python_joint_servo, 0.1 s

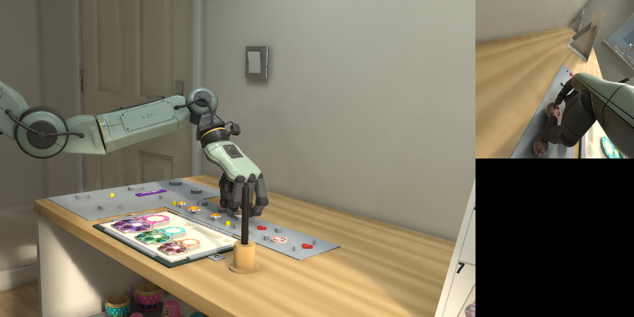R joints 41 47 58 -34 -89 63, 559 -558 812, 0 0 -100, -31 -95 0, 18, tips 23 30 129, 23 81 131, 8 53 76, -13 50 69. Torso joints 524. Camera -414 -1090 1140, 86 48 -18, 49 -87 3
arm.servo_j([0.716, 0.820, 1.014, -0.589, -1.555, 1.096])
arm.gripper.move(0.018)
arm.move_thumb(0.023, 0.030, 0.129)
arm.move_index(0.023, 0.081, 0.131)
arm.move_middle(0.008, 0.053, 0.076)
arm.move_ring(-0.013, 0.050, 0.069)
torso.move(0.524)

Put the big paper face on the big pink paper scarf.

arm.servo_j([0.715, 0.823, 1.028, -0.591, -1.569, 1.090])
arm.gripper.move(0.003)
arm.move_thumb(0.023, 0.035, 0.127)
arm.move_index(0.024, 0.075, 0.128)
arm.move_middle(0.008, 0.054, 0.076)
arm.move_ring(-0.013, 0.051, 0.067)
